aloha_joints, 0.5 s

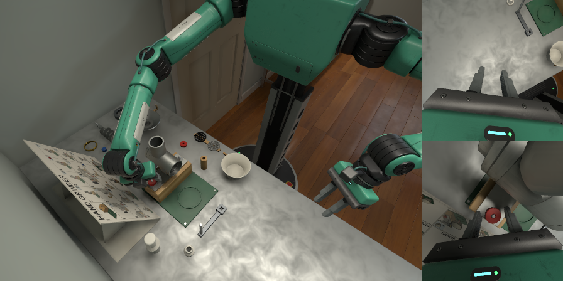R joints 70 14 -83 47 -95 94 -17, 683 -142 102, -34 0 -94, -72 65 26, 47. L joints 73 85 -84 129 -107 56 9, 484 357 263, 40 -23 -89, -62 -78 -8, 33. Torso joints 819. Base. Camera 891 289 864, -50 -39 -77, -63 77 2
[1.270, 1.482, -1.473, 2.258, -1.874, 0.972, 0.157, 0.30, 1.214, 0.244, -1.452, 0.822, -1.656, 1.645, -0.295, 0.43, 0.819, 0.000, 0.000, 0.000]

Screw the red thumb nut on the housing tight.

[1.270, 1.482, -1.473, 2.257, -1.874, 0.972, 0.156, 0.30, 1.222, 0.244, -1.473, 0.822, -1.637, 1.636, -1.329, 0.43, 0.819, 0.000, 0.000, 0.000]
